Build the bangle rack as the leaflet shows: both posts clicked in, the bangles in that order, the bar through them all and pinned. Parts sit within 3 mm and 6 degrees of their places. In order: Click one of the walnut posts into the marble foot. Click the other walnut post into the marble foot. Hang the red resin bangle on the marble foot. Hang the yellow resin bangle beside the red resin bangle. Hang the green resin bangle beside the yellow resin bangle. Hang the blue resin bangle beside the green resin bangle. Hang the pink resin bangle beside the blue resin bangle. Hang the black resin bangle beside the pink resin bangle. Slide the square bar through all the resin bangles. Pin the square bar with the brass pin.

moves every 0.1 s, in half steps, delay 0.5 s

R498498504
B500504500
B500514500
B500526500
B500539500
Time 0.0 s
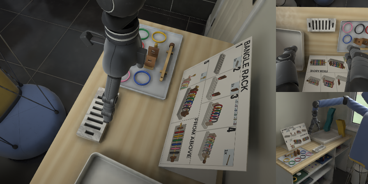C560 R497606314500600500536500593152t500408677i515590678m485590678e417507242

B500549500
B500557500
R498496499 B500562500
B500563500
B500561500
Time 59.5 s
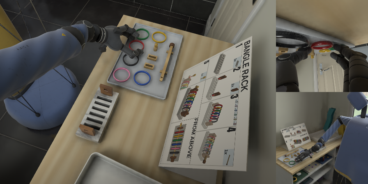C560 R508662406575555536466486593063t500456676i515545678m485538678e420567273

R498500504
hold
R500500504
Rt500512498
R500498504t500511498i500484498m500501500
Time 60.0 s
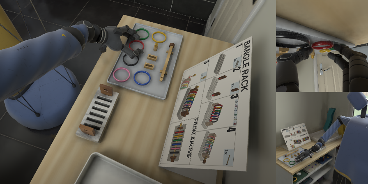C560 R508662406575555536466486593055t500459676i515545678m485529676e419567273

R498498504t500510498e500496500
Rt500509498m500502500
R498500504t500508499i500486498
R498500504t500507499i500490498m500502500
Rt500506499m500502500
R498498504t500506499i500490498
R498496504
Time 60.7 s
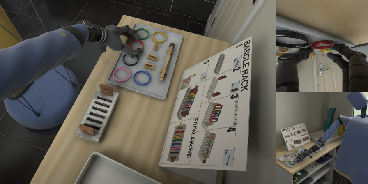C560 R508662406575556536466485593053t500460676i515544678m485528676e420566273

R498494504t500507499i500489499
R499494502i500490499
R499492502t500507499i500491499m500498500
R499492502t500502500i500495500m500502501
Rm500499501
R497496501i500499500m500500501
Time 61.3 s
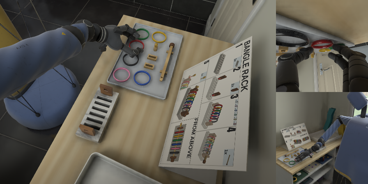C560 R508661406575556536466485593053t500461676i515542678m485531676e420566273

Rt500499501m500500501
Ri500501500
Rt500497500i500502500m500505500
Rt500496500i500503500m500506500
Rm500505500
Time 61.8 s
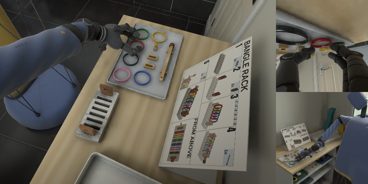C560 R508660406575556537466485593044t500467676i515534678m485531677e420565273

Rt500496500i500503500m500504500
R498494504t500496500i500504500m500504500
R500492504
R501484503t500490500i500511500m500510500
R499478502t500496500i500504500m500504500e502480496
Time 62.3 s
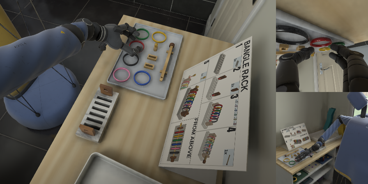C560 R508660406575556537466485593050t500463676i515536678m485536678e419565273

R502472501496494504500t500490500i500510500m500510500
R504472500488488510500t500497500i500503500m500503500
R509474500482484513500t500489500i500511500m500511500
R509480500479480516500t500497500i500503500m500503500
R510484498477480520500t500490500i500510500m500510500
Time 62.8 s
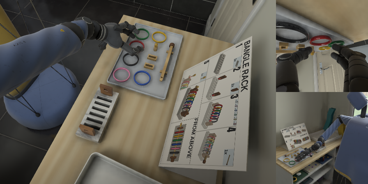C560 R508658406575556537466485593061t500458676i515541678m485541678e419564273

R508486497476480521500t500497500i500503500m500503500e539416538
R507488499477480520500t500490500i500511500m500511500
R508490502477478520500t500498500i500503500m500503500e538426548
R509492500477478520500t500490500i500510500m500510500
R511488501477480520500t500498500i500502500m500502500
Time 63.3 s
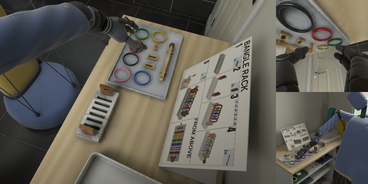C560 R509653406564567538455493589083t500446676i515552678m485552678e424548275

R511486501477480520500t500490500i500510500m500510500
R510490503477480520500t500497500i500501500m500501500
R511490501477480520500t500491500i500509500m500509500
R511490501477480520500t500497501i500501500m500501500e539450573
R509490500477478520500t500492500i500509500m500509500
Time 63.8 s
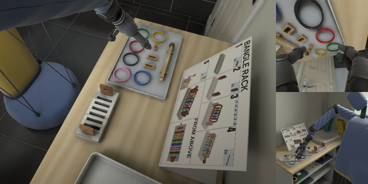C560 R511651405544583534439501579104t500436676i515563678m485562678e434529286

R508490502475478519500t500496500i500502500m500502500
R510492503476480517500t500492500i500509500m500510500
R509490504478480518500t500498500i500502499m500502499
R507492504480482517500t500492500i500510500m500509500
R507492504481484515500t500496500i500502500m500502500
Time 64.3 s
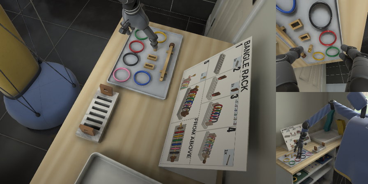C560 R513649404525594523426503567120t500428677i515570678m485570679e444515302

R505496503486488511500t500492500i500510500m500510500
R503496504490492506500t500491500i500510500m500510500
hold
hold
hold
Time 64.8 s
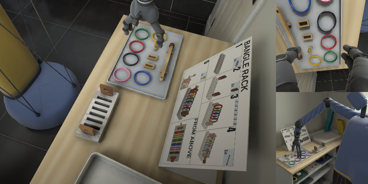C560 R515648403505600506413501550139t500418677i515580678m485580678e452506322

hold
hold
hold
hold
hold
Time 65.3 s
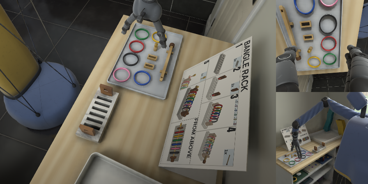C560 R515647403500600501411500545152t500408677i515591678m485591678e455504331

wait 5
Rt500502500i500498500m500498500
Rt500506502i500495501m500495501
Rt500502500i500498500m500499500
Rt500506502i500495501m500496501
R499500502t500502499i500497499m500497499
Rt500502499i500497499m500497499
R499502502t500508498i500492499m500492499
R499502502t500509499i500489499m500490499
R498504504t500509500i500489500m500489500
R498504504t500507500i500489500m500489500
R498504504t500506500i500488500m500489500
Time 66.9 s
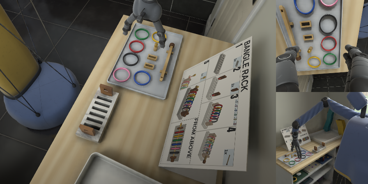C560 R515648403500600501411500546147t500415678i515584679m485584679e455504331

R499502502t500506500i500488500m500489500
R499502502t500507500i500488500m500489500
R497504501t500508500i500488500m500489500
Rt500508500i500488500m500488500
R498502504t500509499i500489497m500488499
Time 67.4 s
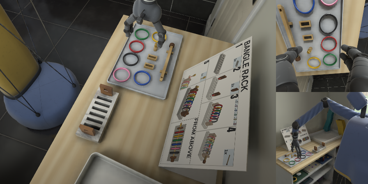C560 R515649403500600501411500546121t500426677i515569678m485570678e455505331

Rt500509500i500495500m500490497
Rt500509500i500496498m500495499
Rt500509500m500497498
Rt500510497i500498498
Rt500502500i500497499m500497499
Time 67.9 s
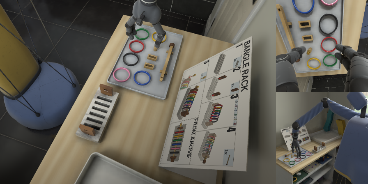C560 R515650403500600501411500546092t500437677i515551678m485552678e456506331

Rt500502500i500500499m500500499
Rt500502498m500501500
Ri500501500
hold
hold
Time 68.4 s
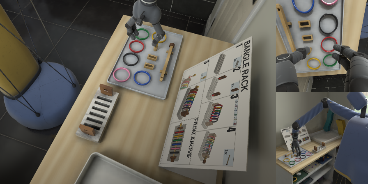C560 R515651403500600501411500546070t500452675i515544675m485544675e456507331

R499500502t500502497i500498497m500498497
R499502502t500503500i500498500m500498500
R499504502t500502496i500497495m500497495
R499508502t500506492i500492486m500492486e504506509
R500512500t500511487i500489487m500489487
R502514501i500489491m500490491
R501514498t500506494i500490498m500490497
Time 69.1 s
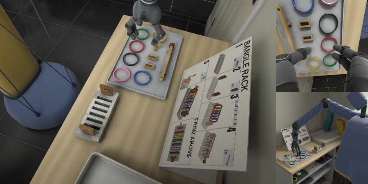C560 R515651403500600501411500546066t500455672i515543674m485543674e456507331

R500512500t500503498i500489499m500489499
R500508500t500503500i500495500m500495500
R499504502t500505500i500495500m500495500
Rt500507500m500497500
Rt500505500
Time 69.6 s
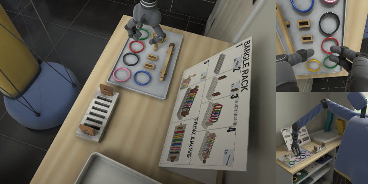C560 R516654403500600501411500545041t500467660i515530660m485531661e456508332

Rt500504500
Rt500500499
Rt500502498i500497499m500497499
R497500501t500501500i500499500m500499500
R496504503t500503499i500497499m500497499
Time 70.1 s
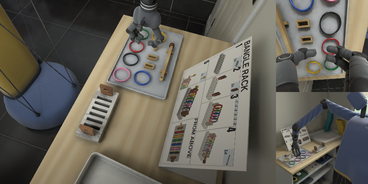C560 R516656403500600501411500546027t500473659i515522660m485522660e457510332

R496508503t500500501i500499500m500499500
R496514503t500503499i500497499m500498499
R496518503t500500501i500499500m500500501
R494520504497500501500t500503499i500498499m500498499
R494518504t500500501i500500501m500500501
R496516503t500503499i500498499m500498499
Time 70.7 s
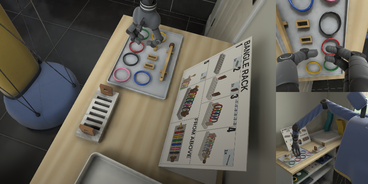C560 R516657403500600501411500545019t500478658i515519660m485519659e457510332

R497512501t500501500i500500501m500500501
R499512502t500501501i500501501m500501501
R498512504t500500501m500501501
R498512504
R499508502
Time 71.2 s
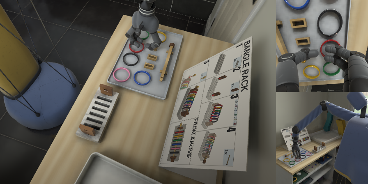C560 R515662403500600500411500546016t500479658i515517659m485517660e458514333

R500506500
hold
R499500502
hold
hold
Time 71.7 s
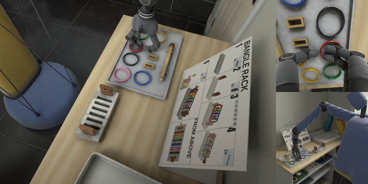C560 R515666403500600500411500546015t500480659i515518660m485518660e459517333

R499500502
R499502502
hold
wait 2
Rt500505500i500495500m500495500
hold
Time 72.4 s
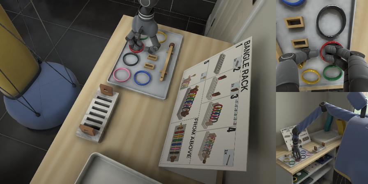C560 R515667403500600500411500546015t500480659i515518660m485518660e459518333

Rt500505500i500495500m500495500
Rt500499500i500499500m500499500
Rt500501498i500498498m500498498
Rt500502498i500497498
Ri500498498
Rt500503499i500498499m500498499
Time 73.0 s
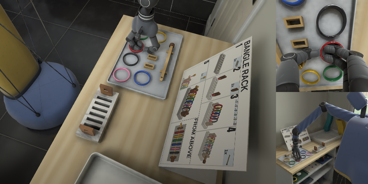C560 R515668403500600500411500546008t500484659i515514661m485514661e459518333

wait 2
R499496502
R499494502
R497492501
R496492503
R499490502
